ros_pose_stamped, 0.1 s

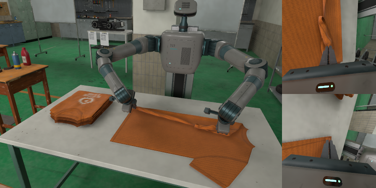R 487 -231 33, -76 0 -64, -64 0 76, 4. L 583 279 35, -67 0 -75, -75 0 67, 3. Base. Camera 1552 116 627, -88 -25 -41, -28 96 1
right_pose: {position: {x: 0.4874, y: -0.2305, z: 0.0329}, orientation: {x: 0.640, y: -0.642, z: -0.296, w: 0.300}}
right_gripper: {position: 0.0039}
left_pose: {position: {x: 0.5830, y: 0.2790, z: 0.0354}, orientation: {x: 0.661, y: -0.660, z: -0.252, w: 0.252}}
left_gripper: {position: 0.0033}
base: {forward: 0.0000, left: 0.0000, turn_left: 0.000}

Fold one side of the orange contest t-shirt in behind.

right_pose: {position: {x: 0.4834, y: -0.2311, z: 0.0362}, orientation: {x: 0.644, y: -0.645, z: -0.289, w: 0.291}}
right_gripper: {position: 0.0000}
left_pose: {position: {x: 0.5748, y: 0.2791, z: 0.0588}, orientation: {x: 0.667, y: -0.667, z: -0.234, w: 0.236}}
left_gripper: {position: 0.0009}
base: {forward: 0.0001, left: 0.0001, turn_left: 0.000}
